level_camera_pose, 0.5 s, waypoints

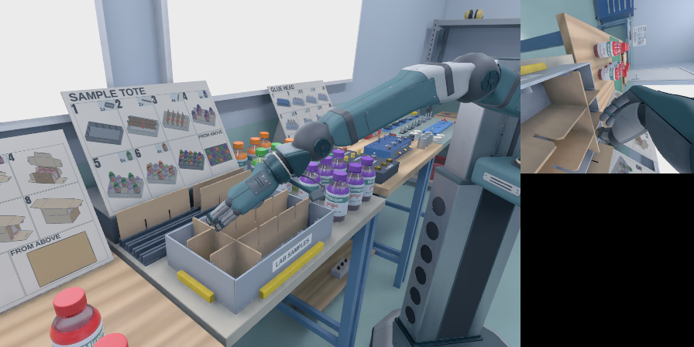R -66 326 551, -56 76 33, -57 -7 -82, 13, tips 15 33 124, 21 60 125, 4 61 125. Base. Camera 412, 1 37 93, 100 -3 0
R484581388444576533443493418013t500500500i500500500m500500500 B500500500

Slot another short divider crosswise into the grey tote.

R484565388444576533443493418013
